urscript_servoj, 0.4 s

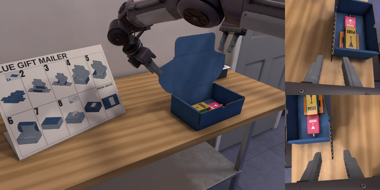R joints 114 30 -123 66 -62 48 -130, 614 -170 230, -3 43 -90, 99 -10 -8, 40. L joints 104 25 -136 43 -41 77 -138, 648 208 198, -13 -66 -74, -99 10 8, 35. Torso joints 781. Base. Camera 52 712 498, 71 -53 -46, -59 -80 1
servoj([1.9885, 0.5249, -2.1439, 1.1543, -1.0837, 0.8392, -2.2671]) # right
rq_move(162) # right
servoj([1.8121, 0.4377, -2.3720, 0.7543, -0.7194, 1.3519, -2.4134]) # left
rq_move(175) # left
set_torso([0.781])
set_base([0.000, 0.000, 0.0000])

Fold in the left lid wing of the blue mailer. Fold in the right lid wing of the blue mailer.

servoj([1.9042, 0.5253, -2.1089, 1.1891, -1.0190, 0.7565, -2.2173]) # right
rq_move(255) # right
servoj([1.7552, 0.4407, -2.2899, 0.8111, -0.7125, 1.2411, -2.3918]) # left
rq_move(255) # left
set_base([0.000, 0.000, 0.0001])
